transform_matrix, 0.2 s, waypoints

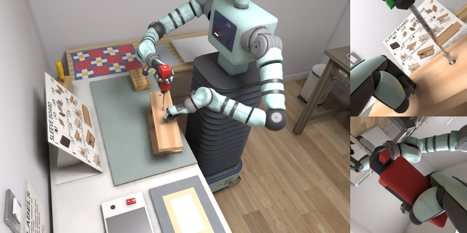R 447 168 1187, 48 88 -6, -87 48 4, 5, tips 12 34 99, 17 54 102, 4 49 101. L 446 218 1005, 36 -13 -92, -93 7 -37, 0, tips 18 -37 68, 14 -44 106, 5 -37 62. Base. Camera 809 977 1867, -33 -63 -70, -90 42 5
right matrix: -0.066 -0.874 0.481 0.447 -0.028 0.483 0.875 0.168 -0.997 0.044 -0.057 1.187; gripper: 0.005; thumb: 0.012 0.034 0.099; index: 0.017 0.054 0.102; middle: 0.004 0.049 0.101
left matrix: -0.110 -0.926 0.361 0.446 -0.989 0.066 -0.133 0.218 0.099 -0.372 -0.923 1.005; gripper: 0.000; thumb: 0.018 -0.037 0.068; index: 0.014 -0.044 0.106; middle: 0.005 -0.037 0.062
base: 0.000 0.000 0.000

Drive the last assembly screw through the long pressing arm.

right matrix: -0.053 -0.866 0.497 0.452 -0.026 0.499 0.866 0.168 -0.998 0.033 -0.049 1.179; gripper: 0.000; thumb: 0.018 0.060 0.083; index: 0.017 0.036 0.096; middle: 0.004 0.048 0.100
left matrix: -0.114 -0.933 0.343 0.448 -0.989 0.073 -0.130 0.219 0.097 -0.354 -0.930 0.993; index: 0.014 -0.042 0.105
